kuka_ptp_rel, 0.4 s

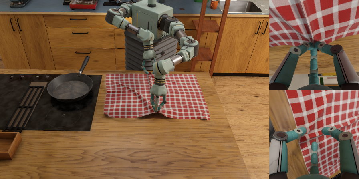R joints 104 -23 -103 93 -116 65 -85, 325 303 47, 16 38 -91, 97 11 21, 43, tips 0 -30 147, 25 15 147, -25 16 147. L joints 95 61 -98 64 -123 88 132, 586 584 52, 26 18 -95, -87 47 -15, 0, tips 0 10 147, 4 -5 147, -7 -5 148. Torso joints 368. Camera 1378 1223 980, -55 -57 -62, -72 69 1

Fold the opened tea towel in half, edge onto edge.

R: PTP_REL {A1 -4.84, A2 -0.31, A3 1.88, A4 -3.71, A5 -0.96, A6 4.83, A7 -9.61}
R: GRIP(42.0)
R: SET_thumb({thumb_x 0.0, thumb_y 1.4, thumb_z 0.1})
R: SET_index({index_x -0.4, index_y -1.1, index_z 0.0})
R: SET_middle({middle_x 0.5, middle_y -1.2, middle_z 0.1})
L: PTP_REL {A1 -0.03, A2 0.00, A3 0.00, A4 0.04, A5 -0.02, A6 -0.03, A7 0.06}
L: GRIP(12.1)
